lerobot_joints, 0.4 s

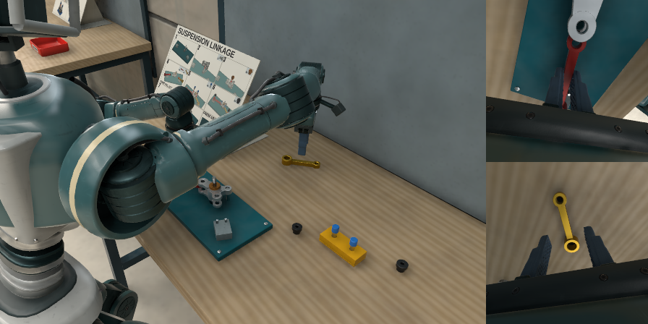R joints 99 18 -123 47 -63 74 90, 624 -212 69, 0 0 -100, -92 -38 0, 48. L joints 56 8 -67 107 60 -114 172, 349 -20 50, 0 0 -100, -100 6 0, 11. Torso joints 389. Base. Camera -222 -638 687, 65 49 -59, 60 -80 -1
{"right_j1.pos": 98.8, "right_j2.pos": 18.0, "right_j3.pos": -123.1, "right_j4.pos": 47.2, "right_j5.pos": -62.6, "right_j6.pos": 74.4, "right_j7.pos": 90.4, "right_grip.pos": 44, "left_j1.pos": 55.7, "left_j2.pos": 8.5, "left_j3.pos": -67.0, "left_j4.pos": 107.5, "left_j5.pos": 59.8, "left_j6.pos": -113.7, "left_j7.pos": 172.1, "left_grip.pos": 10, "t1.pos": 388.7, "forward.pos": 0.0, "left.pos": 0.0, "turn_left.pos": 0.0}

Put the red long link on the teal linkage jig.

{"right_j1.pos": 98.8, "right_j2.pos": 18.0, "right_j3.pos": -123.1, "right_j4.pos": 47.2, "right_j5.pos": -62.6, "right_j6.pos": 74.4, "right_j7.pos": 90.4, "right_grip.pos": 44, "left_j1.pos": 55.9, "left_j2.pos": 6.7, "left_j3.pos": -67.5, "left_j4.pos": 106.0, "left_j5.pos": 59.4, "left_j6.pos": -113.6, "left_j7.pos": 172.5, "left_grip.pos": 0, "t1.pos": 388.7, "forward.pos": -0.3, "left.pos": -0.2, "turn_left.pos": 0.0}
